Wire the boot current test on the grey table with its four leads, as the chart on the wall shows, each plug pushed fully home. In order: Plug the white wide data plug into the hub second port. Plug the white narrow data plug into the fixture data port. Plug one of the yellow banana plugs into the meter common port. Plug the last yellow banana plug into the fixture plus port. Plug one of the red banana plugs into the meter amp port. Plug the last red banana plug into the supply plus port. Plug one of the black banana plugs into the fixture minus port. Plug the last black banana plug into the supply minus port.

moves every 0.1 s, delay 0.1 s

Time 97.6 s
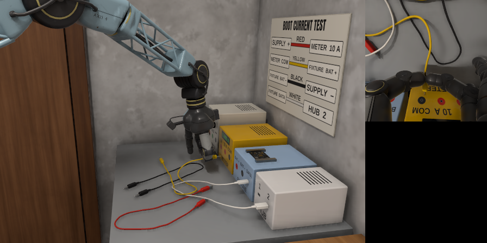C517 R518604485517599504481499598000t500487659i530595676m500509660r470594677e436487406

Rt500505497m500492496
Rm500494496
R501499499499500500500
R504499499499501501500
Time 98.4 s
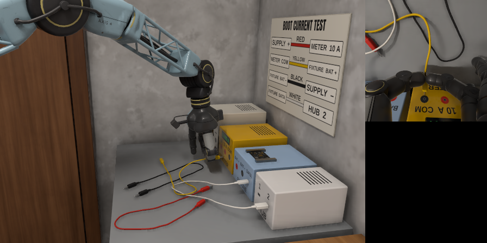C517 R521604485514599502483501598000t500487659i530594676m500509660r470594677e438491406

R506500500500500501500
R505500501
R505500501
R505499501
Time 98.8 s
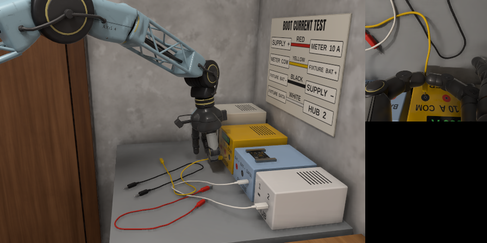C517 R523604485512599502483500599000t500487659i530594676m500509660r470594677e439494406

R504500500
R504500500
R504500500
R503500500
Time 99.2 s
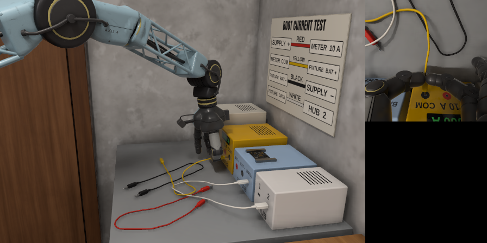C517 R524603485513599502483500599000t500487659i530594676m500509660r470594677e440495407

hold
hold
hold
hold
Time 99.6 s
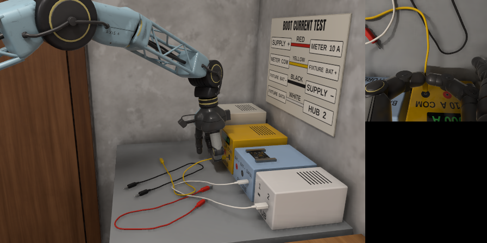C517 R525604485513599502483500598000t500487659i530594676m500509660r470594677e440496407

Rt500506496i500502500m500491495r500501499
R502499500500498500500t500507495m500489494
R504499500500497500500
R505500500500497500500t500508495i500499500
R505500500500497500500t500509494m500486492
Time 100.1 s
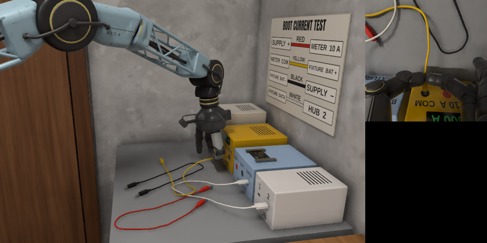C517 R526603485512599502479501598000t500487659i530595676m500509660r470595676e440497407

R506500500500497500500t500511493m500484490
R506499500t500512492m500482488
R507499501500499499500t500514491m500480487
R508499500t500515490m500478485
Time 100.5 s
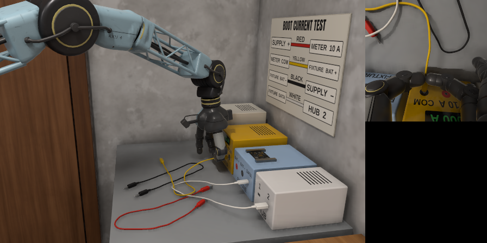C517 R527603486512599502476501597000t500487659i530595676m500509660r470595676e441499407

R508500500r500499500
R508500500
R508499500
hold
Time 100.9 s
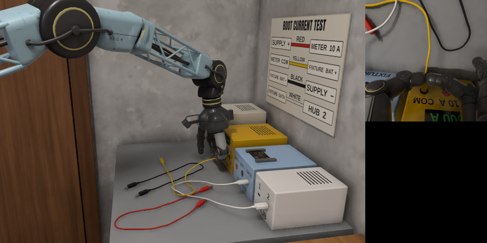C517 R528604486512599502477501597000t500487659i530595676m500509660r470594676e441500407

hold
hold
R505499499
R506499499
hold
R507499499
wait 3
R505499499t500509494m500486492
Rt500502499m500497499
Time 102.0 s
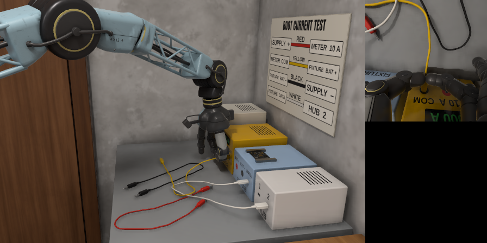C517 R528604486513599502477501597000t500487659i530595676m500509660r470594676e441500407

R504499499t500499500m500501500
R504498499500499500500
R500494500501493500500t500498500m500501500
R495488501501485500500m500502500
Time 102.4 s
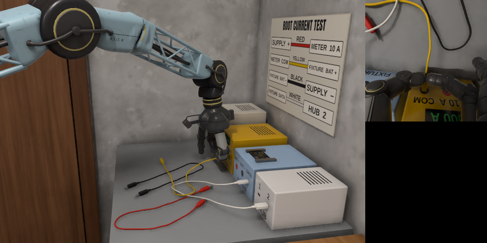C517 R528603486513599503473500596000t500486659i530595676m500510660r470594676e442499406

R487485503501478501500t500495500i500504498m500505500r500504498
R478487507500473502500t500493499i500515492m500508500r500516492
R472492510500469502500i500520489r500518490
R467495511501467501500i500519488r500521487
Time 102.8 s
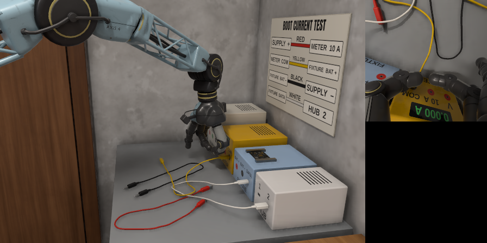C517 R522598488509599507443499582011t500481658i530604671m500516660r470604671e441493403

R462499512501467501500t500499500i500514490r500515489
R459502513502467501500i500510492
R458505512503468501500r500506495
R458506510504468501500i500503497
